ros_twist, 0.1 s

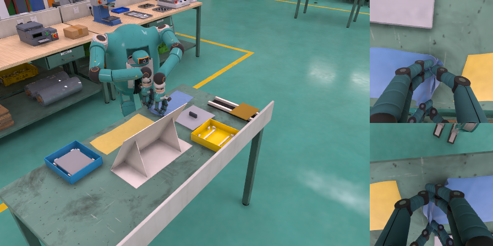R 440 -58 34, -1 2 -100, -40 91 2, 0, tips 0 -1 143, 12 -4 143, -12 -4 144. L 545 -14 33, -1 1 -100, 41 -91 -1, 0, tips 0 7 145, 12 -4 146, -12 -4 147. Base. Camera 2042 -583 1052, -74 36 -57, 44 90 0

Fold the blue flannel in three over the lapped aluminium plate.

right_twist: {linear: {x: -0.001, y: 0.016, z: 0.068}, angular: {x: -0.06, y: -0.03, z: 0.00}}
right_gripper: {position: 0.000}
right_thumb: {thumb_x: 0.000, thumb_y: 0.000, thumb_z: 0.000}
right_index: {index_x: 0.000, index_y: 0.000, index_z: 0.000}
right_middle: {middle_x: 0.000, middle_y: 0.000, middle_z: 0.000}
left_twist: {linear: {x: -0.003, y: 0.016, z: 0.069}, angular: {x: -0.02, y: -0.05, z: 0.00}}
left_gripper: {position: 0.000}
left_thumb: {thumb_x: 0.000, thumb_y: 0.000, thumb_z: 0.000}
left_index: {index_x: 0.000, index_y: 0.000, index_z: 0.000}
left_middle: {middle_x: 0.000, middle_y: 0.000, middle_z: 0.000}
cmd_vel: {linear: {x: 0.000, y: 0.000}, angular: {z: 0.00}}
